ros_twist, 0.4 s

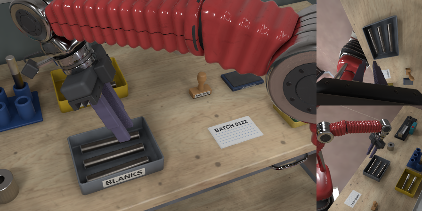R 66 526 167, 8 -40 -91, 95 32 -6, 27. Camera -324 279 672, 66 29 -69, 40 -92 0

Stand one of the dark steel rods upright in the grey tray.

twist: {linear: {x: -0.014, y: 0.056, z: -0.116}, angular: {x: -0.16, y: -0.06, z: 0.70}}
gripper: {position: 0.027}
